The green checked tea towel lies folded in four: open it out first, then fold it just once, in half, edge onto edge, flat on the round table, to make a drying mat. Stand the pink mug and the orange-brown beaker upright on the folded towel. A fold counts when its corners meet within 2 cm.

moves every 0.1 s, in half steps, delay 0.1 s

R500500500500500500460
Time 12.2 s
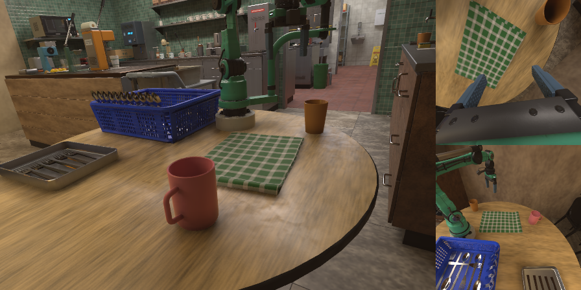C521 R541509417500600500597500523076

R508508507500492500500
R519520516501480498500
R527528525502470497500
R532532529504464498500
R534534530504462498500
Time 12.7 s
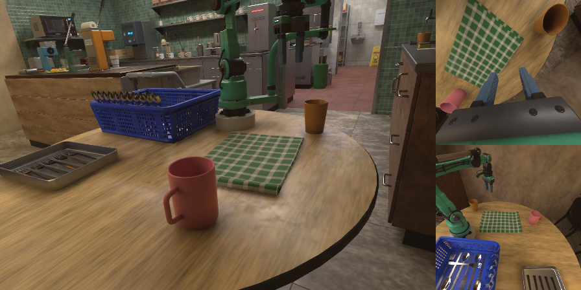C521 R545513421501600501593498538036

R534536530502462497500
R533536531503462495500
R534534530503462495500
R534534530504462498500
R534534530504462498500
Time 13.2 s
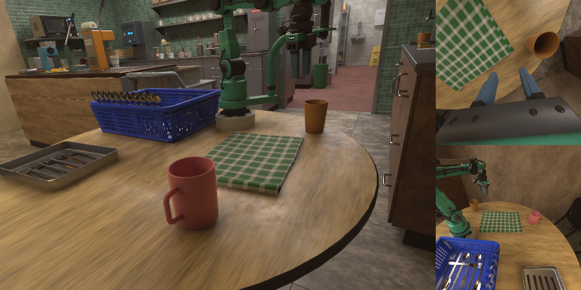C521 R554522429504600504574494567036

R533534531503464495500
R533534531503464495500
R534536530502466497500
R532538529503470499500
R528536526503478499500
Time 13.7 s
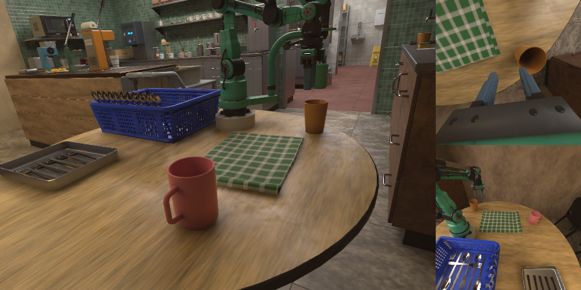C521 R562532437504600508548491587036

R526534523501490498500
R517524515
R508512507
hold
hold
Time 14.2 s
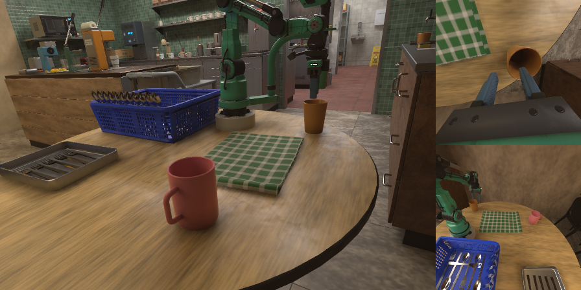C521 R567538441504600509542490590036

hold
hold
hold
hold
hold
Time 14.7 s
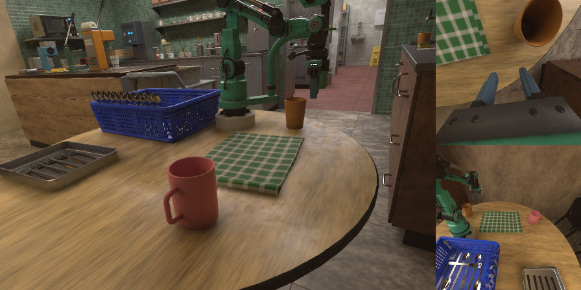C521 R567538441504599509542490590036

R490504513500496500500
R479508527500494500500
R467512543500492500500
R460516551500490500500
R466522545500490500500
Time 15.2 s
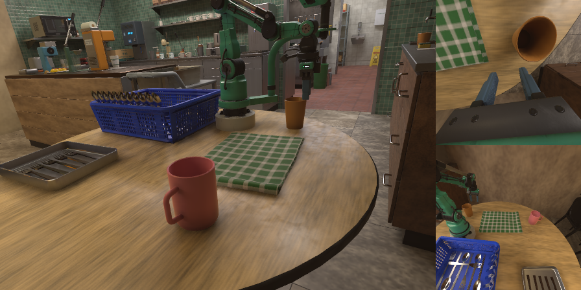C521 R562540447504600509538490592036

R479530532500494500500
R491538518502496501500
R498542508
R501540505
R502532504
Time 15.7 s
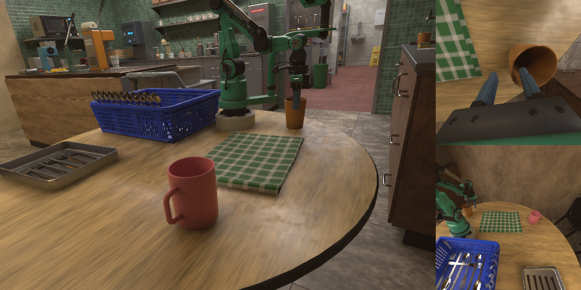C521 R558549453503599510534490594036

R502518501
hold
hold
R500500500500500500464
hold
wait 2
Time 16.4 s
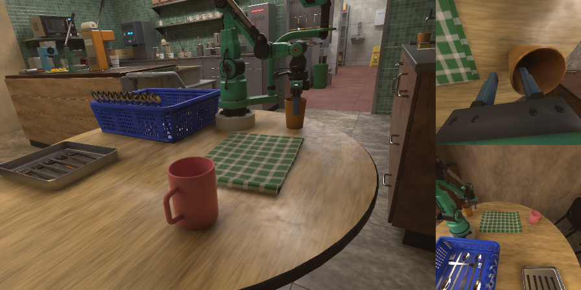C521 R558552454503599510534490594036

hold
hold
hold
hold
R499488509500498500500
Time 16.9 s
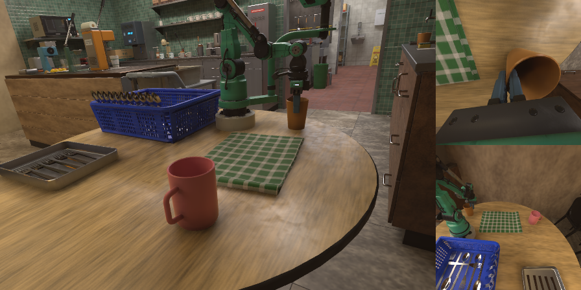C521 R558552454503599510534490594005

R498478522500494500500
R497484547500486500500
R496494568500480500500
R497498578500476500500
R496500580501476498500
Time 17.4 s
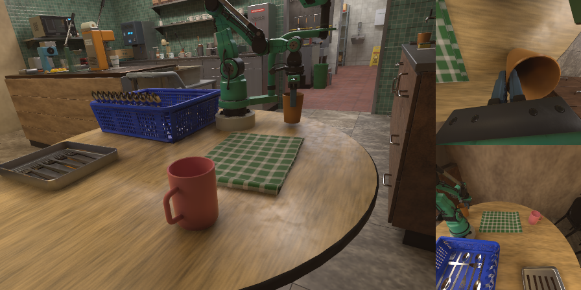C521 R558549465502600509523490597005

R495502570501480498500
R496504556502482501500
R500512531502490501500
R501518510501496498527
R501514503501500498500
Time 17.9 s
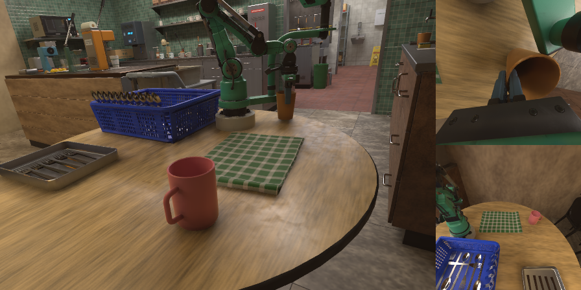C521 R557551478501600510508490599005

hold
hold
hold
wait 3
R501476498
R500454496
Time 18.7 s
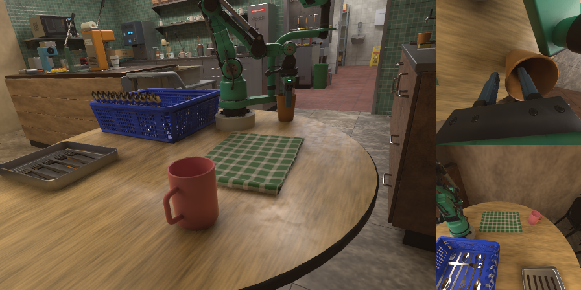C521 R557552479501599510508490599032

R497442489499502502500
R497446482499508502519
R495464466497520501500
R493486454497532501500
R493498446496536502500
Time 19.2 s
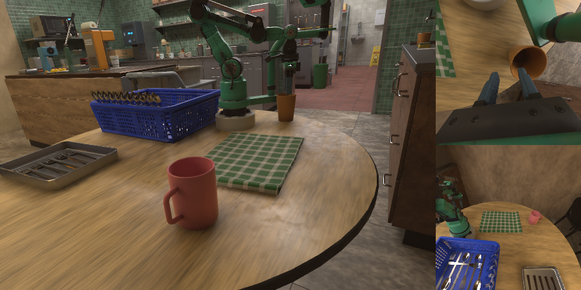C521 R556540474501600509515491598032

R492500444496538502500
R492500444496538502500
R492500444493538503500
R491502445493538503500
R489502444496540502500
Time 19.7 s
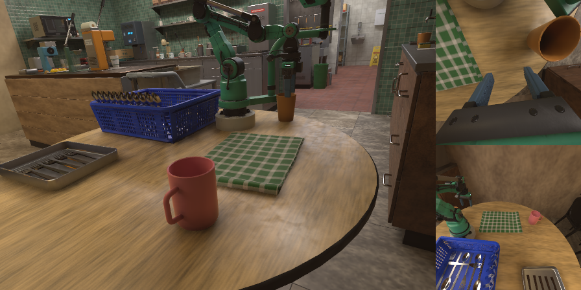C521 R554540460502600505548494588051

R487502448496538502500
R484504449496538502500
R482506449495538501500
R479508450495540501525
R475510452496540502500
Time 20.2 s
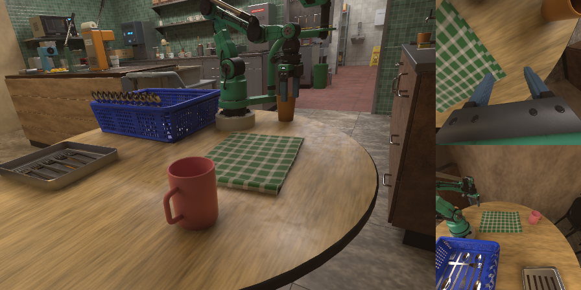C521 R551541446501600502575498566051

R473510456499538502500
R471512459500538500500
R470512461500538500500
R465514461499540502500
R464516462499540502500
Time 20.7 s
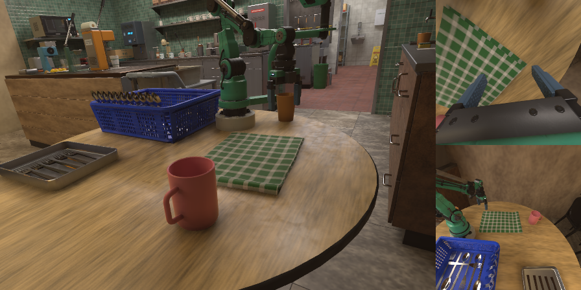C521 R543544434501600500594499535076

R461518465500538500500
R461518465500538500500
R459518464500540500500
R459518464499540502500
R458518465499538502500
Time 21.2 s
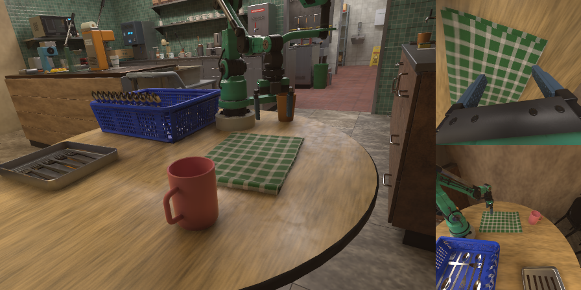C521 R533548425500600500600500500076

R460518466500538500500
R459518464500540500500
R461518465500538500500
R461518465499538502500
R460518466499538502500
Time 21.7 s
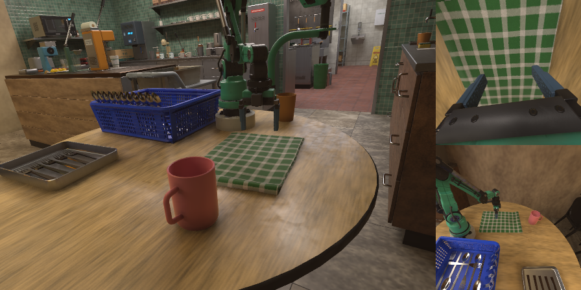C521 R522553415500600500594500465076

R465516469500534500500
R469512474500530500500
R481508484500518500500
hold
hold
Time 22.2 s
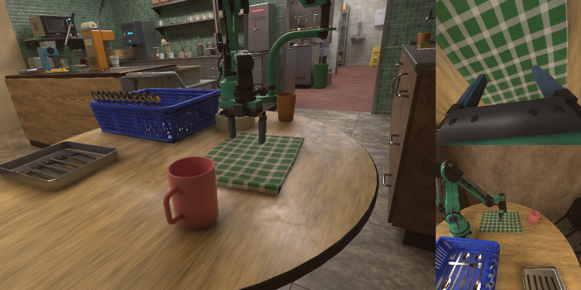C521 R514557408500600500581500441076

hold
R500516500
R500532500
R500538500
R500536500
R500530500
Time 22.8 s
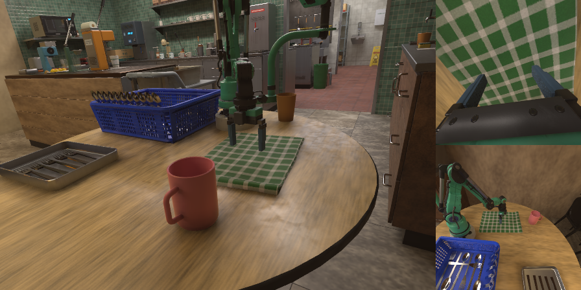C521 R514562408500600500580500440076

R500524500
R500514500
hold
hold
R505502496500484500500
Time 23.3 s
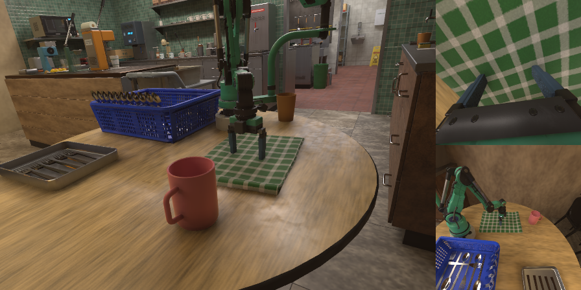C521 R514567408500600500580500440076

R511502493500470500500
R514502492500462500500
R514502492500460500500
R512502491500458500500
R512502491500458500500
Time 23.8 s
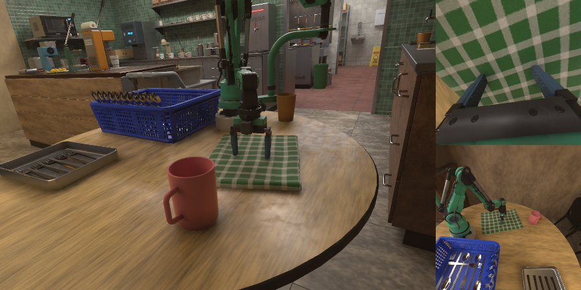C521 R517567406500600500594500465075

R510502492500460500500
R509502493500460500500
R507502492500460500500
R505502491500458500500
R505502491500458500500
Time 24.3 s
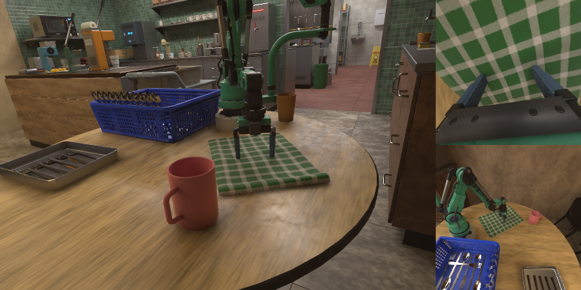C521 R519567404500600500600500500075

R502502492500460500500
R500502493500458500500
R498502492500458500500
R498502492500458500500
R495502492500458500500
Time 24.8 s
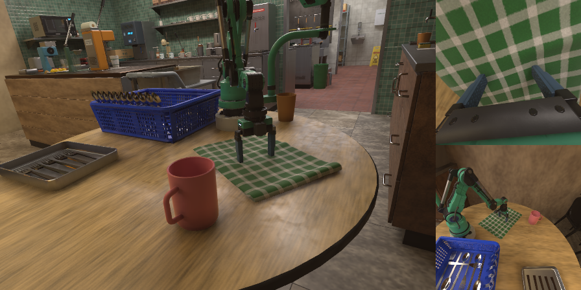C521 R519567402500600500594500535075

R492502493500460500500
R490502494500460500500
R485502493500458500500
R484502492500458500500
R481502493500460500500
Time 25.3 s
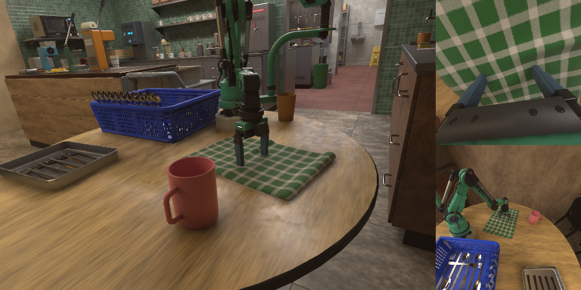C521 R516567401500600500575500566075

R480502495500460500500
R475502494500458500500
R473502495500460500500
R467502497500460500500
R463502499500460500500
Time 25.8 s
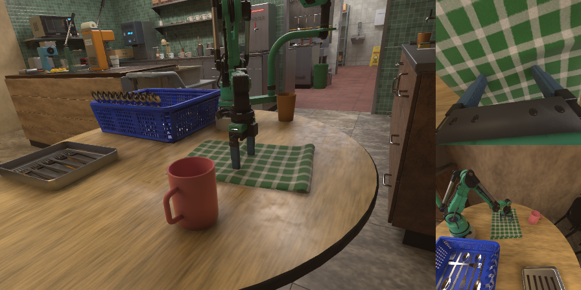C521 R510567399500600500547500588075

R458502500500460500500
R452502499499460502500
R445502502499462502500
R437502504500462500500
R432502508500464500500
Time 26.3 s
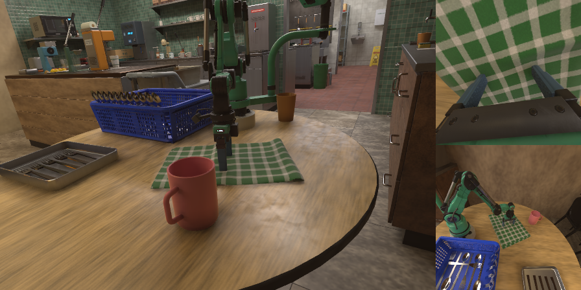C521 R498567400500600500514500599075

R428502511500468500500
R427502512501474503500
R429502513501478503500
R435502515499482502500
R448502513500488500500
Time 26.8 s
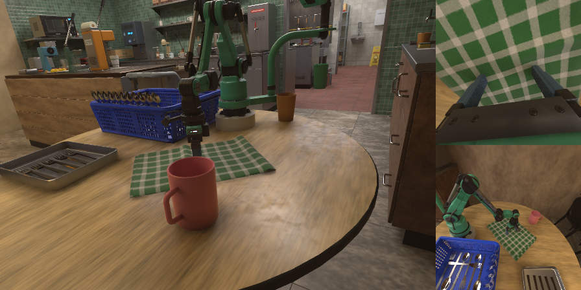C521 R480567402500600500490500599075

R470502508
hold
hold
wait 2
R497482498
R492462490
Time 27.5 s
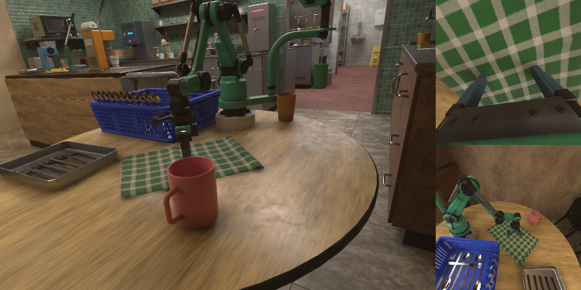C521 R475567404500600500486500599075

R482460480500502500500
R474472470498510499460
R473484467498522496460
R475494471497532493460
R477498472496536491465
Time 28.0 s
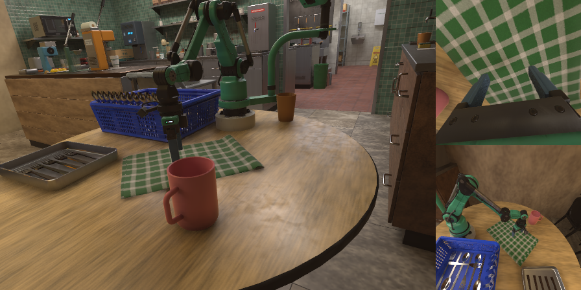C521 R470559397502600499497501600055

R477500472496536491500
R477500472495538492500
R477500472495538492500
R477500472496538491500
R476500469496538491500
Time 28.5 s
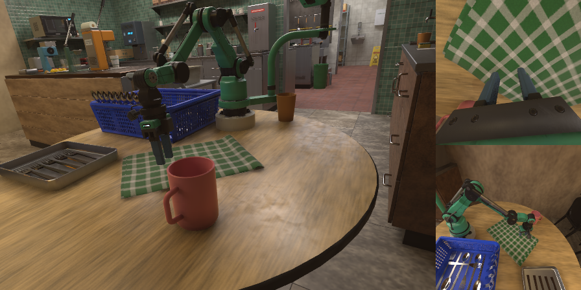C521 R464559390509599493531503595030

R477500472495536492500
R477500472495536492500
R477500472496536491500
R477500472496538491500
R475500471497538493500
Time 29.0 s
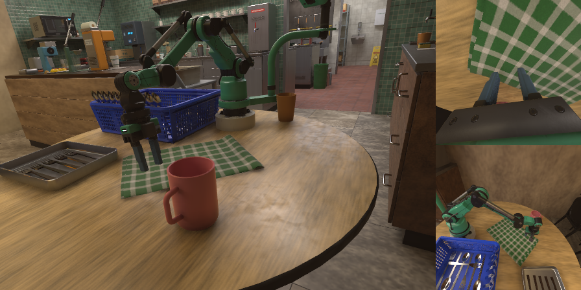C521 R458559382514598486561502579030

R476500469497536493500
R476500469496536491500
R477500472496538491500
R474500473495538492500
R477500472495536492500
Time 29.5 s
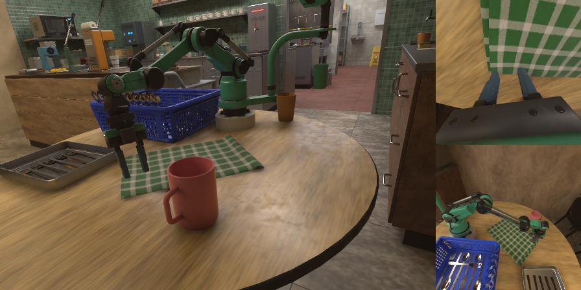C521 R451559375515596479584499554030

R477500472496536491500
R479500476497532493500
R488500486498518496500
hold
R498500499500502500500
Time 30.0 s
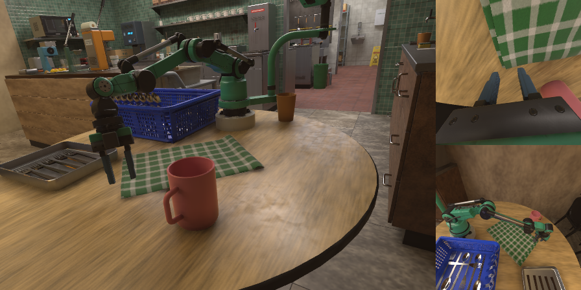C521 R447559369514595472595495532030

hold
hold
R505512499502500501500
R508524498503500502500
R508528498504500500500
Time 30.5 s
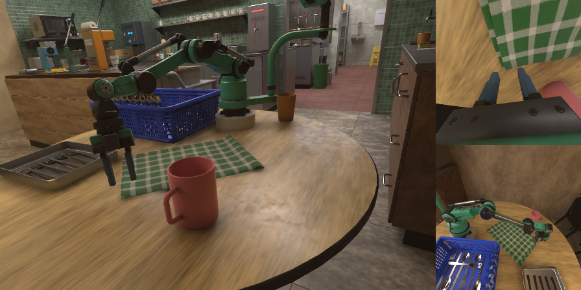C521 R447561369514595473595495531030

R505526499504498500500
R503522499
R502518501502500501490
R503510502
R508502502500500500490
